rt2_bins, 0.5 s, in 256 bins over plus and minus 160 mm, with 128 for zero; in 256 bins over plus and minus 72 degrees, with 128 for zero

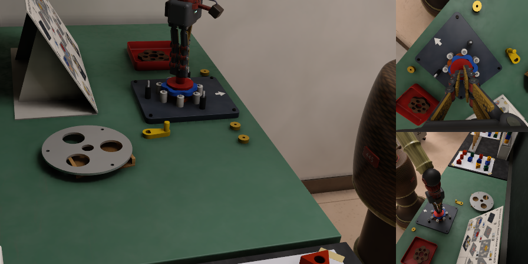R 604 -294 97, 0 0 -100, 67 74 0, 9. Camera 1029 952 693, -31 -80 -51, -95 31 9

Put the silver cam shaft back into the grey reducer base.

0 128 128 121 128 128 128 255
